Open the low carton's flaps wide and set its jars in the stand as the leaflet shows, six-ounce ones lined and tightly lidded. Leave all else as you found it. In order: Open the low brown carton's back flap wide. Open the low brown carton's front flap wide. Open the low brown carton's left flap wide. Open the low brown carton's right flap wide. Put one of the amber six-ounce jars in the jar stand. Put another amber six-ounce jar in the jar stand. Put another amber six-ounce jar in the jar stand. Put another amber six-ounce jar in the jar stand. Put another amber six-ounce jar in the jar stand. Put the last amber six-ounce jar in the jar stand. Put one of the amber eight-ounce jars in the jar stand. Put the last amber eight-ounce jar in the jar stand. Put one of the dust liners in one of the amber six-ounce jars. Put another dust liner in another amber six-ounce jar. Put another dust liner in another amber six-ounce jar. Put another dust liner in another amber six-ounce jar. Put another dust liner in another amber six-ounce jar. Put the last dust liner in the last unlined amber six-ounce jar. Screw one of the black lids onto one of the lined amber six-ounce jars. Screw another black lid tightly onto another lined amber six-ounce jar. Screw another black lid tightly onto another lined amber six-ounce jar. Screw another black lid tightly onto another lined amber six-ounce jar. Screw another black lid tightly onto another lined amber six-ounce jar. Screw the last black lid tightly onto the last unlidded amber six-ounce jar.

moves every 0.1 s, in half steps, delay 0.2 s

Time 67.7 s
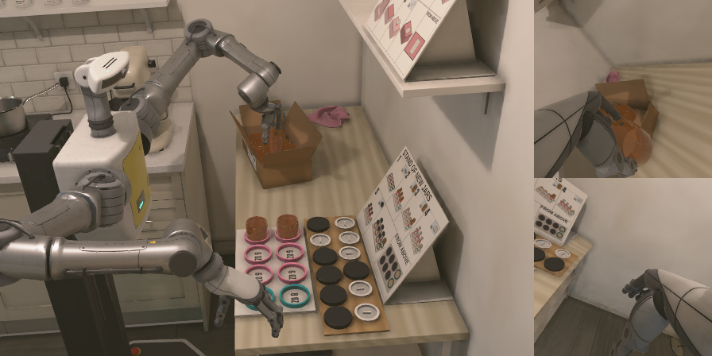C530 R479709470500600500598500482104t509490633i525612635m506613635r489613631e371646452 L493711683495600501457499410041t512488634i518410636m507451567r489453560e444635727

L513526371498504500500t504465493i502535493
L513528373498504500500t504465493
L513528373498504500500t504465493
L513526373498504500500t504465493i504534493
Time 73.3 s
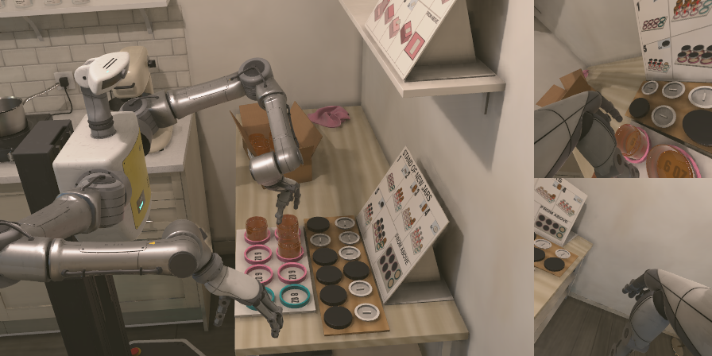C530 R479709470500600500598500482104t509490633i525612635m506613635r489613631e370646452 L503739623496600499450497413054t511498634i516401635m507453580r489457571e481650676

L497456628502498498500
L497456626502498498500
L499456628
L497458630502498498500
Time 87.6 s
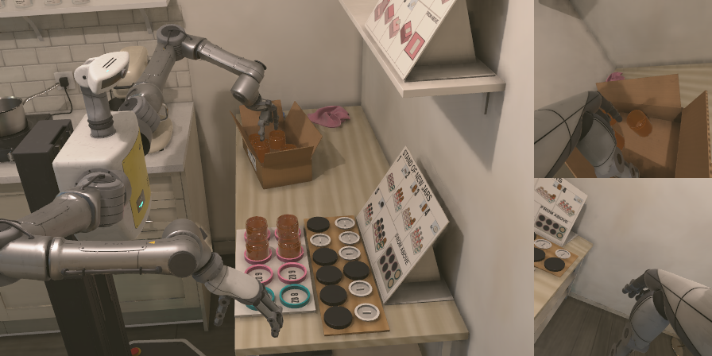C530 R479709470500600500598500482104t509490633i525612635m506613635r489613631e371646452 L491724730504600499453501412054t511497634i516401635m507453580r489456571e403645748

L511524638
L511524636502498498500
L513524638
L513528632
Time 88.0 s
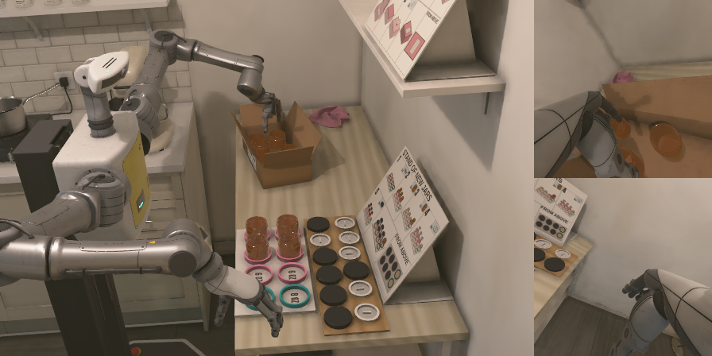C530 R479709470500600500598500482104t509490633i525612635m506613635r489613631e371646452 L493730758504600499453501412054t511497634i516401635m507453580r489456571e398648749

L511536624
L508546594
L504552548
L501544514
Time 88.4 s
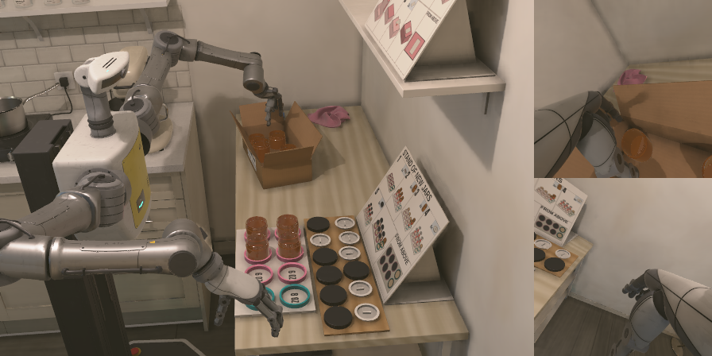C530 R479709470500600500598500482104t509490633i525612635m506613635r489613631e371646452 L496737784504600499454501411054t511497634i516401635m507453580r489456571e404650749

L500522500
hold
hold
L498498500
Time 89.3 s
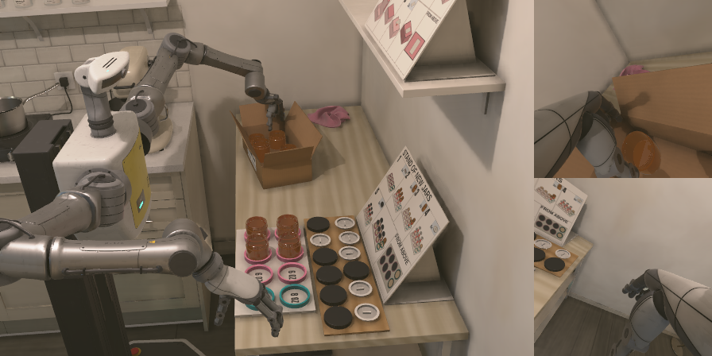C530 R479709470500600500598500482104t509490633i525612635m506613635r489613631e371646452 L496744788505600500454502411054t511497634i516401635m507453580r489456571e407651749

L498498498
hold
L498502498
L498516498
L498534498
L498544498
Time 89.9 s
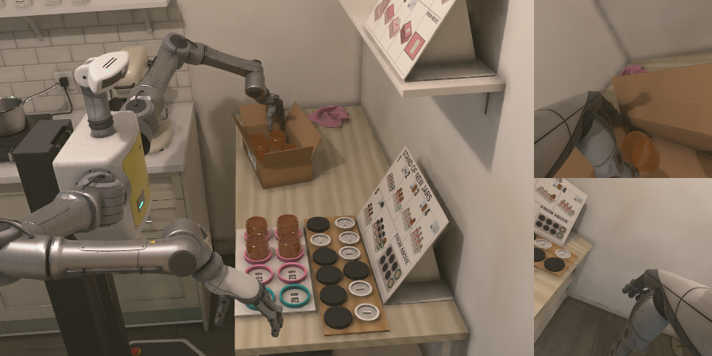C530 R479709470500600500598500482104t509490633i525612635m506613635r489613631e371646452 L496745787505600500454502411054t511497634i516401635m507453580r489456571e407651749

L500548498
L498544500
L498538498
L496522498
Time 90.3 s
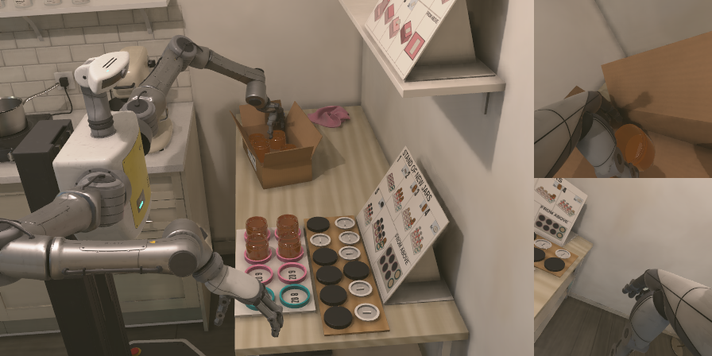C530 R479709470500600500598500482104t509490633i525612635m506613635r489613631e371646452 L497755787505600499454502411054t511497634i516401635m507453580r489456571e413654749

hold
hold
L498498500
Lt500499500i500501500
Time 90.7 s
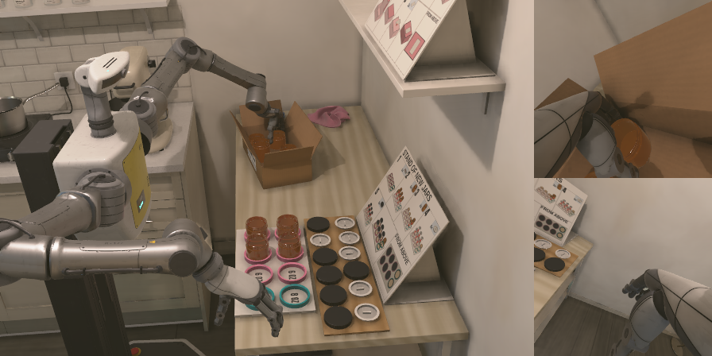C530 R479709470500600500598500482104t509490633i525612635m506613635r489613631e371646452 L496758787505600499454502411054t511497634i516401635m507453580r489456571e415655748

Lt501496500i501505500
Lt501492500i500508500
Lt501490500i500510500
Lt500497500i500504500
Lt500486499i501515499m500500498r500500498
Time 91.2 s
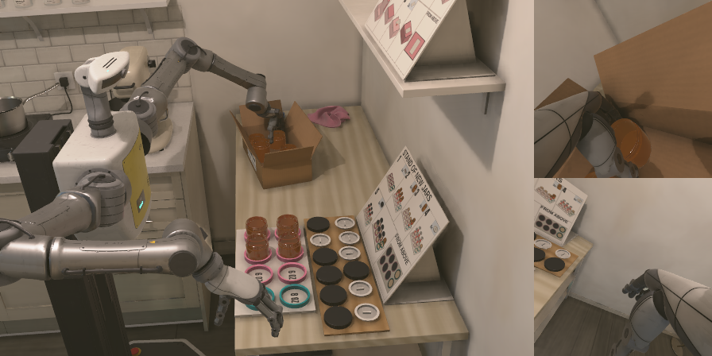C530 R479709470500600500598500482104t509490633i525612635m506613635r489613631e371646452 L496759787505600500454502411045t512491634i516407635m507453580r489456571e415656748

Lt502472496i503529496m500500496r500500497
Lt503462493i504536493r500500497
L498492500t502463493m500500497r500500497
L498472500t503460491i503537491m500500497r500500497
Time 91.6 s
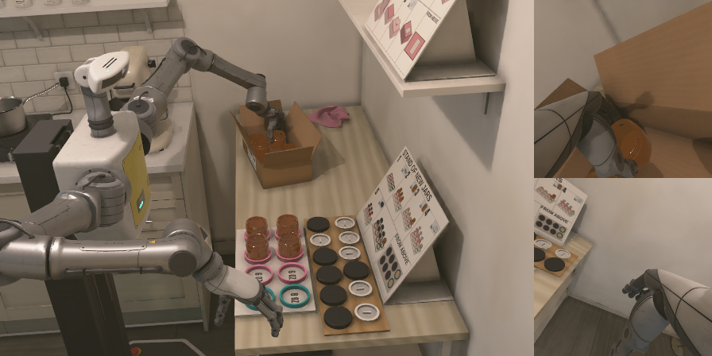C530 R479709470500600500598500482104t509490633i525612635m506613635r489613631e371646452 L496759787505600500454502411041t512489634i517411636m507453577r489456569e415656748

L498446498t503461491m500500497r500500497
L498418498t503461491m500500497r500500497
L498398496t503462492i502538491m500500497r500499497
L497390484t503462492m500500497r500499497
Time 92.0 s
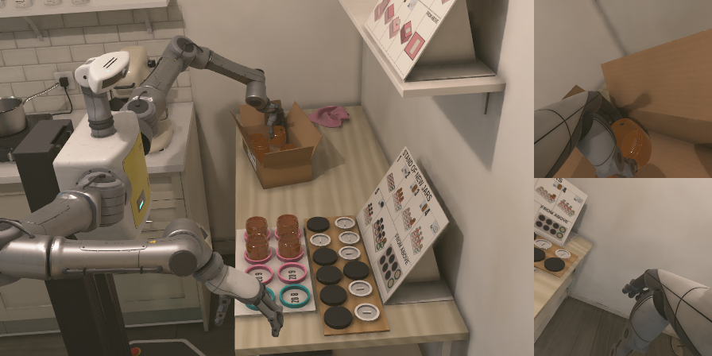C530 R479709470500600500598500482104t509490633i525612635m506613635r489613631e371646452 L496749787505600500454502411041t512488634i518410636m507453573r489456565e409653749

L499396466t503462491m500500497r500499497
L501420428t504461491m500499497
L504446390t504461491r499499498
L505460368t504461491r499498499
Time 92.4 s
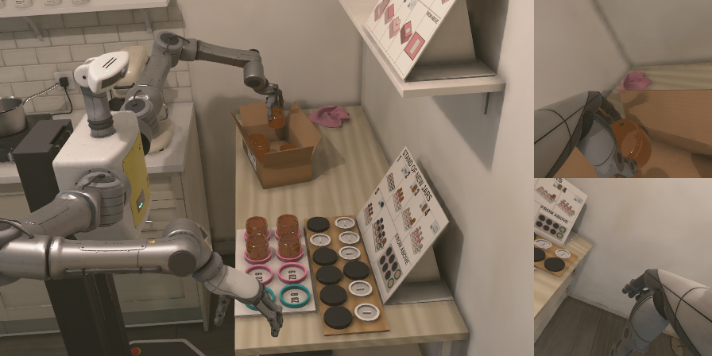C530 R479709470500600500598500482104t509490633i525612635m506613635r489613631e371646452 L496729780506600500454502411041t512488634i517410635m507452569r489455561e400649749

L503462362t504462491
L503464362t504462492
L503466362500502502500t504462492i503537492
L503468362t504462492e550478486
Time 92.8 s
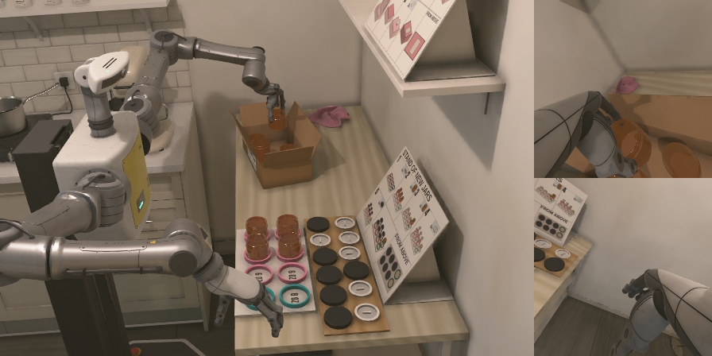C530 R479709470500600500598500482104t509490633i525612635m506613635r489613631e371646452 L498721753506600500454503411041t512488634i517410635m507452568r488453560e400647749

L503466364498502502500t504463492i503536492e559472480
L503466362t504463492
L503470362t504463492
L503478360t504463492
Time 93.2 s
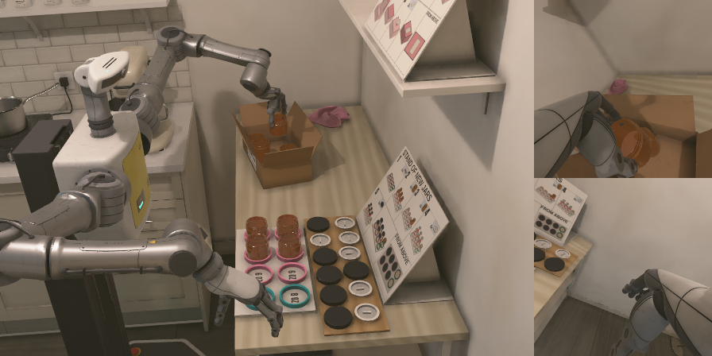C530 R479709470500600500598500482104t509490633i525612635m506613635r489613631e371646452 L499715729506600500453503412041t512488634i517410635m507452568r488453560e407644747

L503486358t504463492e598466450
L503494360t504463492e604466440
L503498360500502502500t504463492e609470428
L501504358t504463492e611476418
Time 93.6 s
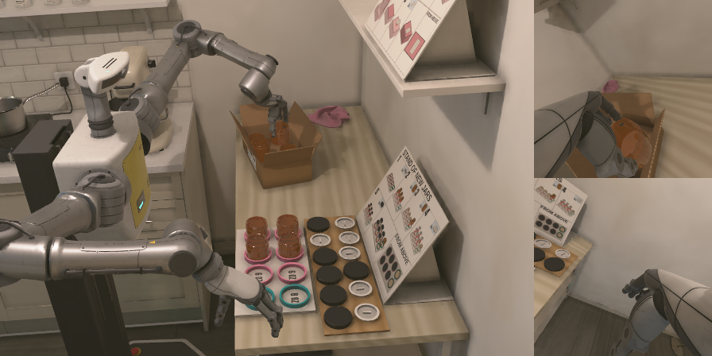C530 R479709470500600500598500482104t509490633i525612635m506613635r489613631e371646452 L500711700506600500453503412041t512488634i517410635m507452568r488453560e424638740

L501510358498502500500t504463492e611482406
L501516362498502500500t504463492e606490400
L501520364t504463492e600498392
L503522364t504463492e594504384
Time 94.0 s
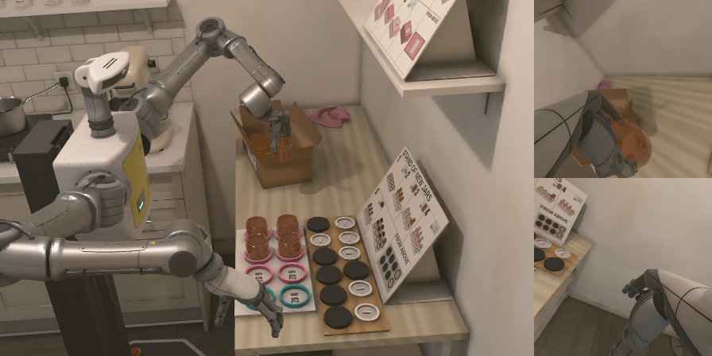C530 R479709470500600500598500482104t509490633i525612635m506613635r489613631e371646452 L501712671506600500452503412041t512488634i517410635m507452568r488453560e447633723

L501522366t504463492e583510379
L501520366498502500500t504463492e573514375
L501520366t504463492e561518374
L501520366498502500500t504463492
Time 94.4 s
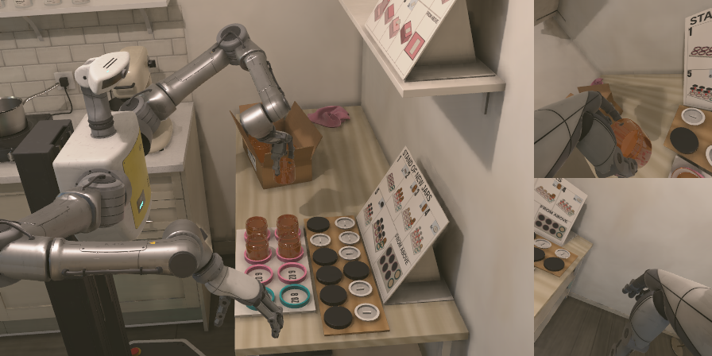C530 R479709470500600500598500482104t509490633i525612635m506613635r489613631e371646452 L502717639505600501452503413041t512488634i517410635m507452568r488453560e470634693

L501522366t504463492
L501522366t504463492
L503520366t504463492
L503518366t504463492
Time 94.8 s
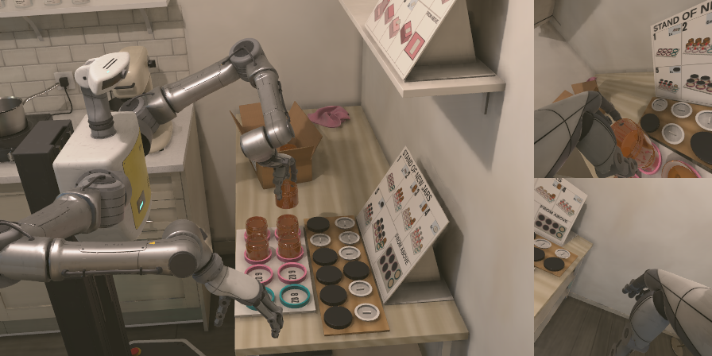C530 R479709470500600500598500482104t509490633i525612635m506613635r489613631e370646452 L503722611505600501451503413041t512488634i517410635m507452568r488453560e479639666

L503522370498502498500t504463492
L502538386t504463492
L500556406t505463492
L502576444496502498500t505463492
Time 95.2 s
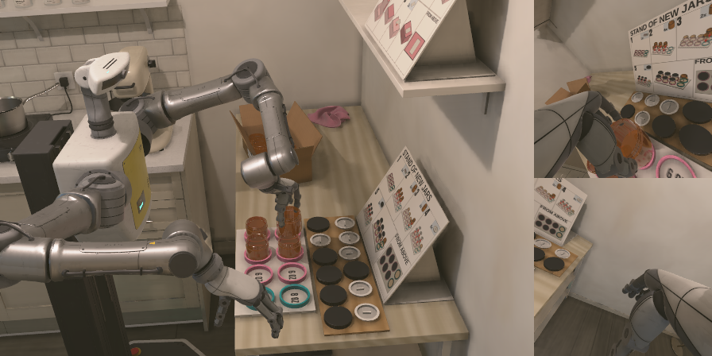C530 R479709470500600500598500482104t509490633i525612635m506613635r489613631e370646452 L504727586505600501451503413041t512488634i517410635m507452568r488453560e481644645

L503586480t505463492
L502580500t505463492
L500562506t505463492
L498534504t505463492
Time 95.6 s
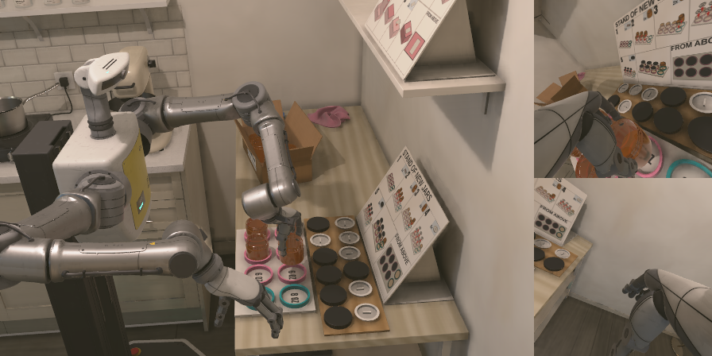C530 R479709470500600500598500482104t509490633i525612635m506613635r489613631e371646452 L504745576505600500450502413041t512488634i517410635m507452568r488453560e481659630

L498512502t505464492
Lt505464492
Lt505463492
Lt505464492i503535492
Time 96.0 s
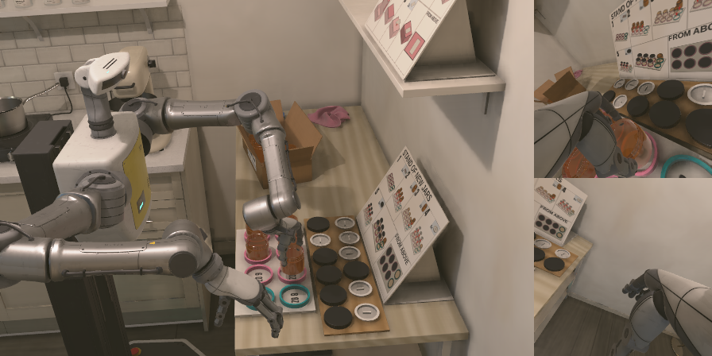C530 R479709470500600500598500482104t509490633i525612635m506613635r489613631e370646452 L504749576505600499450502413041t512489634i517410635m507452568r488453560e482662630

Lt505464493
L498498504t505464493
Lt504464493i502535493
L498496504t504464493
Lt505464493
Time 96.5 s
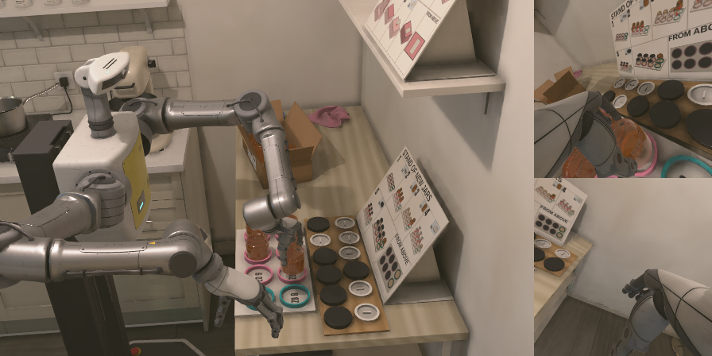C530 R479709470500600500598500482104t509490633i525612635m506613635r489613631e370646452 L504749576505600499450502413041t512488634i517410635m507452568r488453560e482661630

Lt505464493
Lt504464493
L496504502t504464493
L496514504t504464493
L496522506500500502500t504463492i504535492
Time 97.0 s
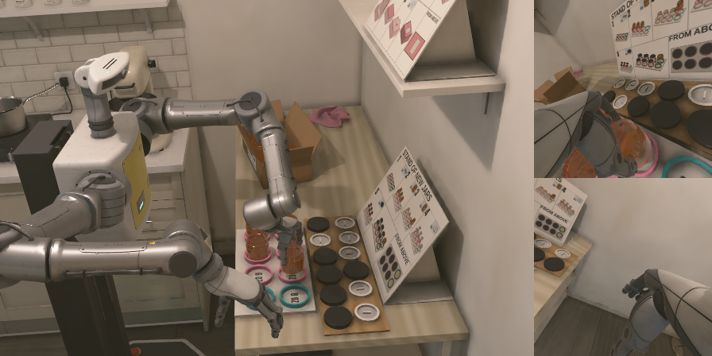C530 R479709470500600500598500482104t509490633i525612635m506613635r489613631e370646452 L504749576505600499450502413041t512489634i515410635m507452568r488453560e482661630

L498524504t504463492
L498524504t504463492
L498522502t504464493
L498516502t504464493i505535493
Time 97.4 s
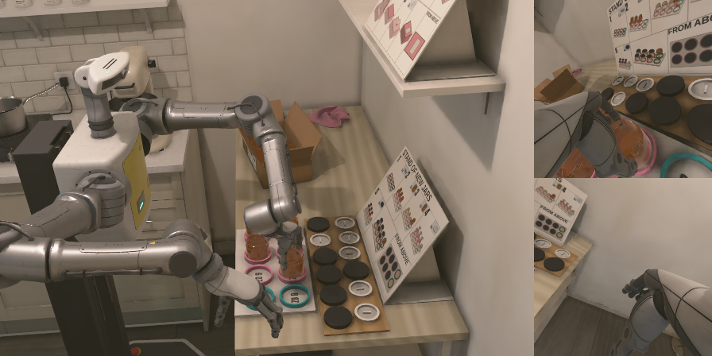C530 R479709470500600500598500482104t509490633i525612635m506613635r489613631e370646452 L504754577504600499450501413041t512489634i515410635m507452568r488453560e482664630

L498508502t504464493
Lt503464493
Lt503463492i503536492
Lt504462492i503537492
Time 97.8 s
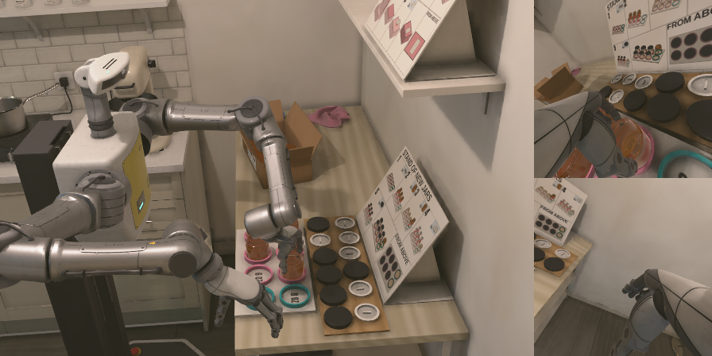C530 R479709470500600500598500482104t509490633i525612635m506613635r489613631e370646452 L504757577504600499450502413041t512489634i517410635m507452568r488453560e482666629

Lt501480498i501519498
Lt500500501i501500500
Lt500501500i501500500
Li500499500
Lt500500499
Li500499500
Lt499504500i500496500m500500501
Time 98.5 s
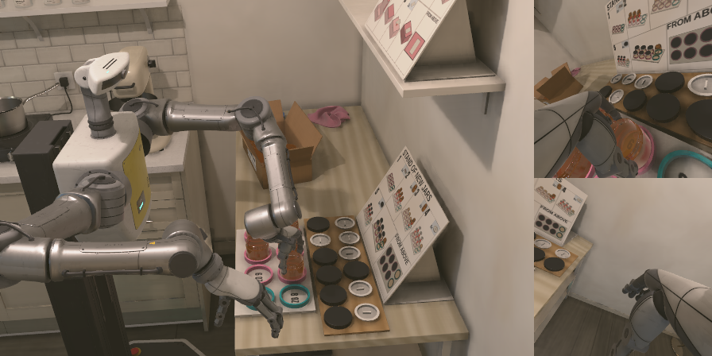C530 R479709470500600500598500482104t509490633i525612635m506613635r489613631e371646452 L504757577504600499450502413045t512491634i517408635m507452568r488453560e482667629

Lt499507500i500492500m500501506r500502505
Lt499506500i500494500r500501505
Lt500502500i500498500m500500507r500501506
L498484502m500500506r501501505
L498460502m500500505r501501505
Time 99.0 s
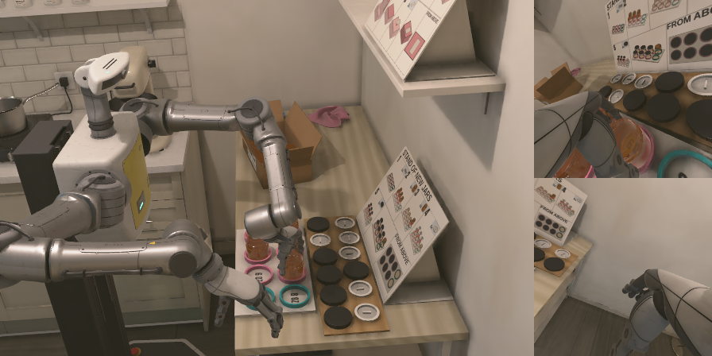C530 R479709470500600500598500482104t509490633i525612635m506613635r489613631e370646452 L504757577504600499450502413054t511497634i517401635m507453575r489454565e482667629

L495440524r500502504
L488434564r500501502
L486438601
L485450625500498502500m500500501
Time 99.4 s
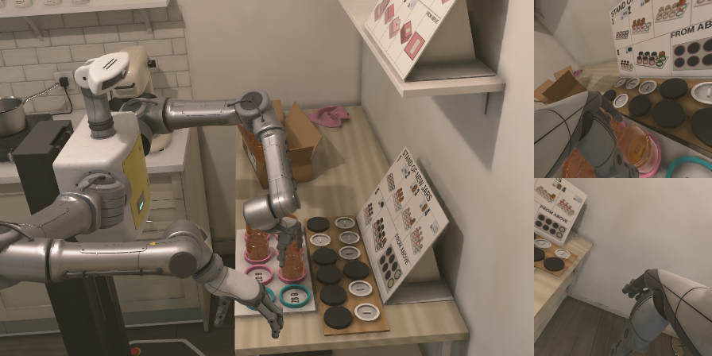C530 R479709470500600500598500482104t509490633i525612635m506613635r489613631e370646452 L503747582505600499450502413054t511497634i517401635m507453579r489457571e483658636

L483460635500496504500
L481464639502496504500
L479464637502496504500
L479462637
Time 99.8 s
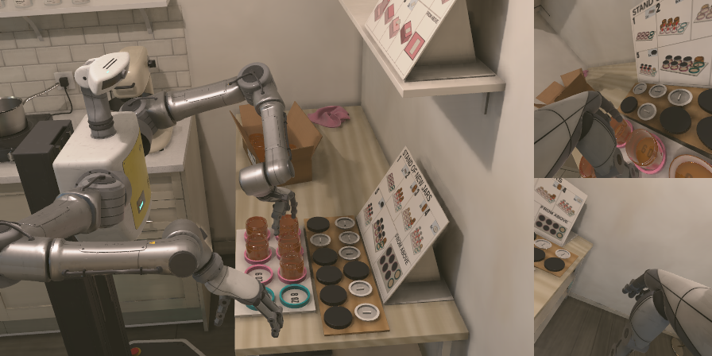C530 R479709470500600500598500482104t509490633i525612635m506613635r489613631e370646452 L500738608504600498451500413054t511497634i517401635m507453580r489457571e483648661

L481462639502496504500e461456624
L481462641e451462622
L479462641502496504500e439466626
L479464639
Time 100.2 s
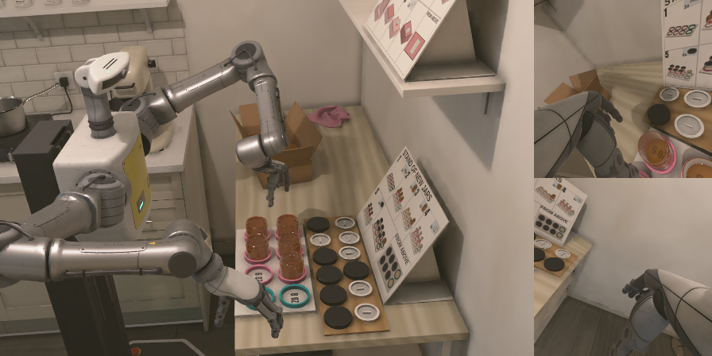C530 R479709470500600500598500482104t509490633i525612635m506613635r489613631e370646452 L496730636502600499453500412054t511497634i517401635m507453580r489457571e475639688

L481464637502496504500
L481466639
L481472639
L481480641502496502500e390500604
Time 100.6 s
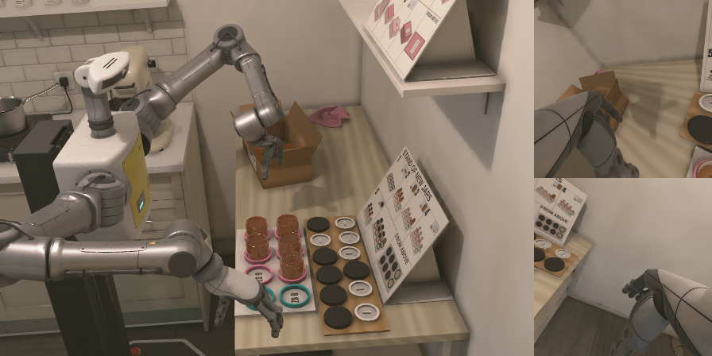C530 R479709470500600500598500482104t509490633i525612635m506613635r489613631e370646452 L493724660501600499454499411054t511497634i517401635m507453580r489457571e462635708

L479488641
L479494641502496502500
L479500641502496502500
L481502643502496502500
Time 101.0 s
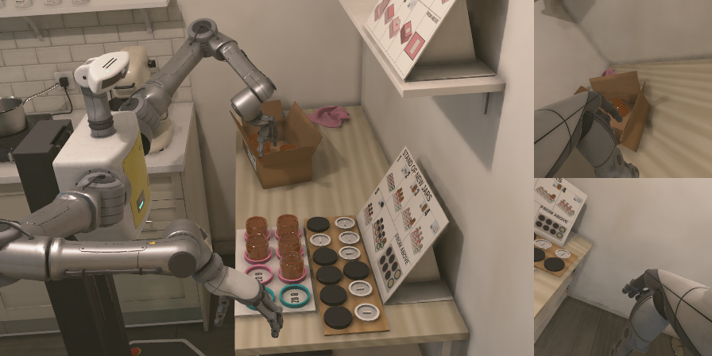C530 R479709470500600500598500482104t509490633i525612635m506613635r489613631e371646452 L489720689499600499456499410054t511497634i517401635m507453580r489457571e438636731

L481506641502498502500
L479514639502498502500
L481522637
L481528639502498500500
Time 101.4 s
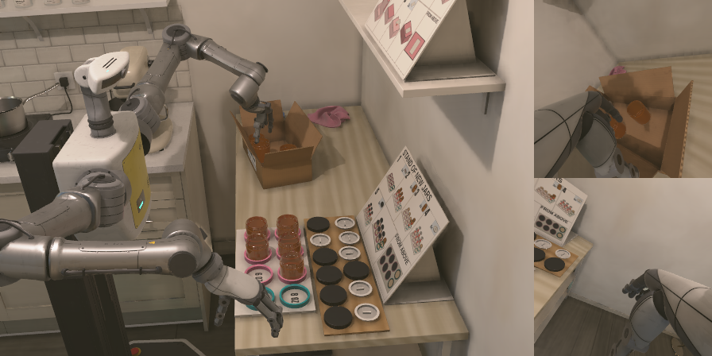C530 R479709470500600500598500482104t509490633i525612635m506613635r489613631e371646452 L484722721497600499458498409054t511497634i517401635m507453580r489457571e408644747

L481528637502498500500
L481528637502496500500
L481528637
L481528639502498500500
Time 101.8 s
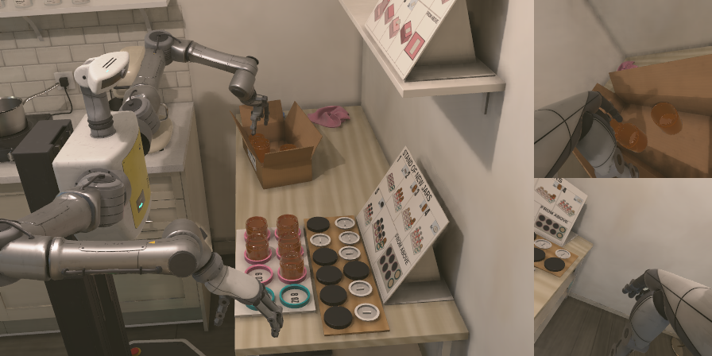C530 R479709470500600500598500482104t509490633i525612635m506613635r489613631e371646452 L480728749496600500459498409054t511497634i517401635m507453580r489457571e392649750

L481532633
L485538623502498500500
L487546593
L494554546
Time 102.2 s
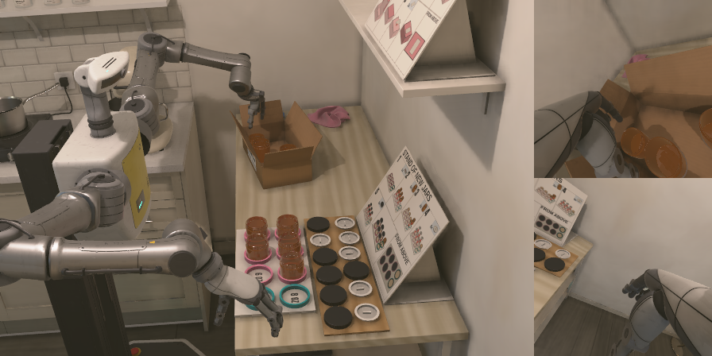C530 R479709470500600500598500482104t509490633i525612635m506613635r489613631e371646452 L476735776494600500460497408054t511497634i517401635m507453580r489457571e388650750

L498546512
L502524498
hold
hold
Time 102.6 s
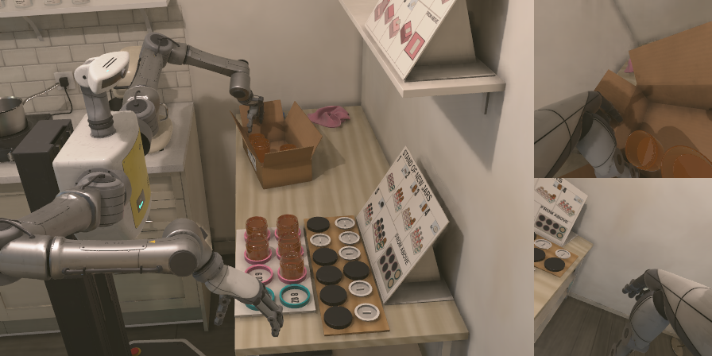C530 R479709470500600500598500482104t509490633i525612635m506613635r489613631e371646452 L475744783495600500460498408054t511497634i517401635m507453580r489457571e392651750

hold
hold
hold
L500498496
hold
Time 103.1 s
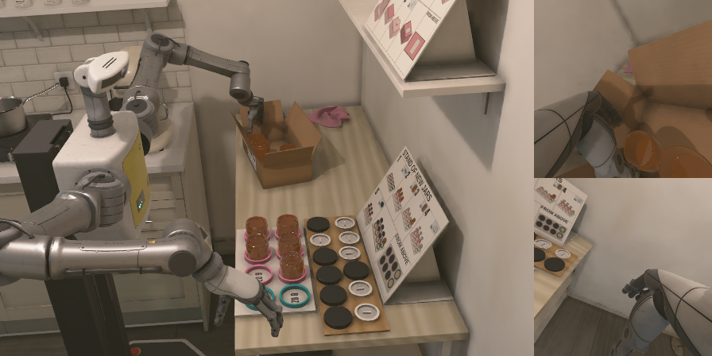C530 R479709470500600500598500482104t509490633i525612635m506613635r489613631e371646452 L476744783495600500460498408054t511497634i517401635m507453580r489457571e392651750

hold
hold
L498518498
L498536498
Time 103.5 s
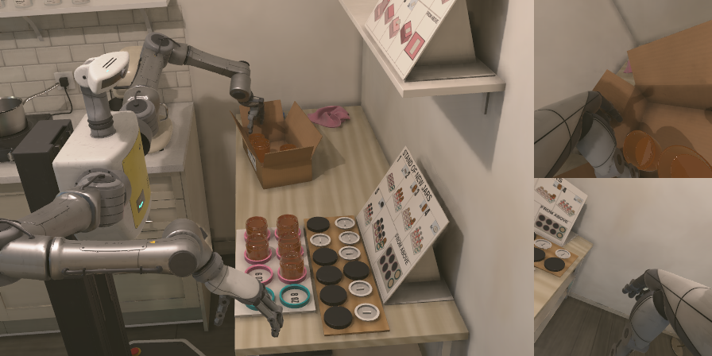C530 R479709470500600500598500482104t509490633i525612635m506613635r489613631e371646452 L476744782495600500460498408054t511497634i517401635m507453580r489457571e392651750

L498548498
L498550498
L496546498
L496538498
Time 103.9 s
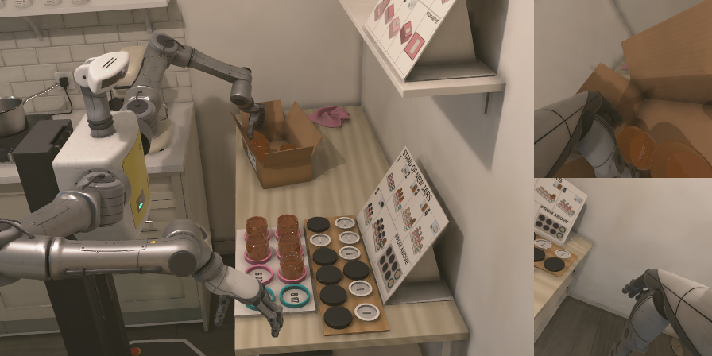C530 R479709470500600500598500482104t509490633i525612635m506613635r489613631e371646452 L476753782495600500460498408054t511497634i517401635m507453580r489457571e397652750

L496522500
hold
hold
hold
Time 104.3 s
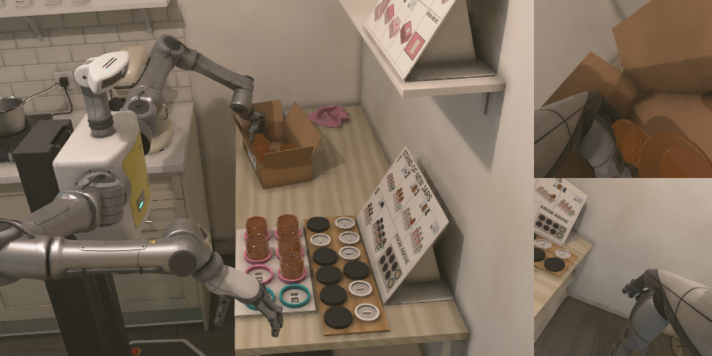C530 R479709470500600500598500482104t509490633i525612635m506613635r489613631e371646452 L475759782495600500460498408054t511497634i517401635m507453580r489457571e400653750

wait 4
Lt501496500i500504500
Lt501493500i500507500
Lt502490500i500510500
Lt501495500i500505500
Lt500499500i500501500
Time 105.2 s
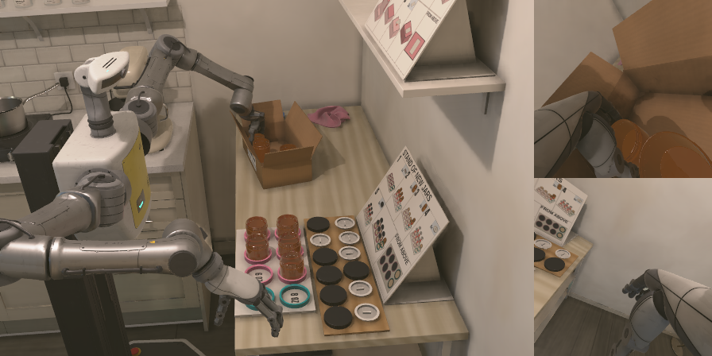C530 R479709470500600500598500482104t509490633i525612635m506613635r489613631e371646452 L475759782495600500460498408046t512492634i517407635m507453580r489457571e400653750

Lt501486499i501514499m500500498r500500499
Lt502472496i502528496m500500496r500500497
Lt503461492i503538492r500500497
L498484500t503462492m500500497r500500497
L498460500t503461492i504538491m500500497r500500497
L498432498t503461491m500500497r500500497
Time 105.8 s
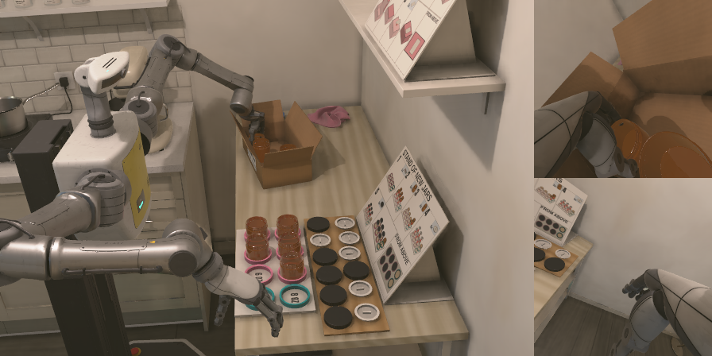C530 R479709470500600500598500482104t509490633i525612635m506613635r489613631e371646452 L475758782495600500460498408041t512489634i516411635m507453577r489457568e400653750

L498408498t503461491m500500497r500500497
L496394492t503461491m500500497r500499497
L497390484t503461492m500500497r500499497
L500398456t503462492m500500497
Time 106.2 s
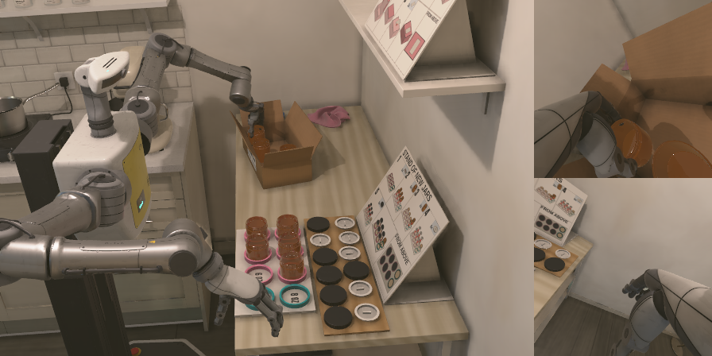C530 R479709470500600500598500482104t509490633i525612635m506613635r489613631e371646452 L475744782495600501460499408040t512488634i517410635m507453573r489456564e390650750

L501414420t503463492i503537492m500500497r500499498
L502428390t503463492i503536492m500499498
L501432376t503464493r500499499e502500500
L501438374498502502500t502465493i502535493m500499499r500499499e514502501
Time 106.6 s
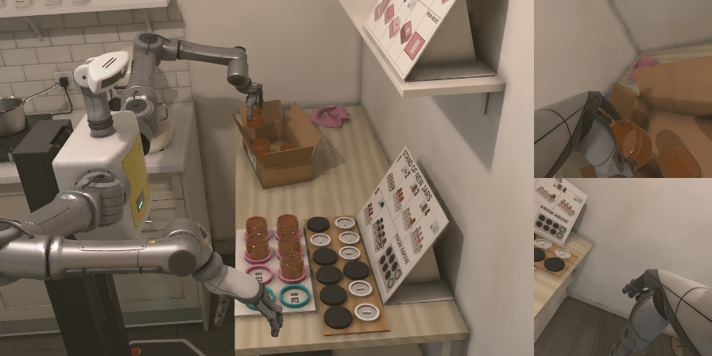C530 R479709470500600500598500482104t509490633i525612635m506613635r489613631e371646452 L476724770496600501460499408041t512488634i517410635m507452569r489455561e383649749

L501446370t502465493
L499462368498502502500t502465493i503534493
L501482364498502502500t502465493
L503494362498504502500t502466493
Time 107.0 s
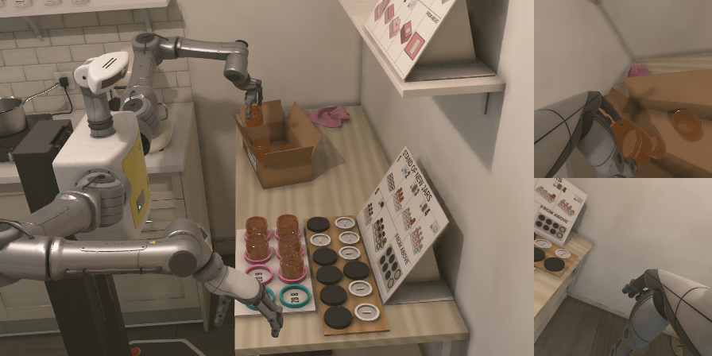C530 R479709470500600500598500482104t509490633i525612635m506613635r489613631e371646452 L476713748496600501460499409041t512488634i515410635m507451568r489454560e385649750

L503498358t502466493
L501500358500504502500t502465493
L499500358t502465493i503535493e625470465
L501500360498502500500t502465493e630468451
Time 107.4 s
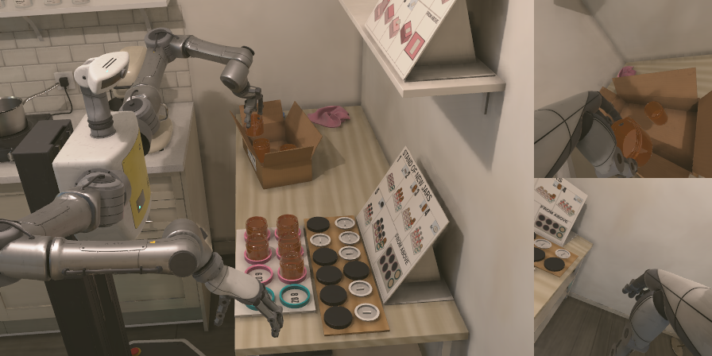C530 R479709470500600500598500482104t509490633i525612635m506613635r489613631e371646452 L477711720496600501458499409041t512488634i517410635m507451568r489454560e400645748

L501498360498502500500t502465493e636468437
L501502360498504502500t502464493e641476423
L499504358498504502500t502464493e643478407
L499510360t502464493e636480391
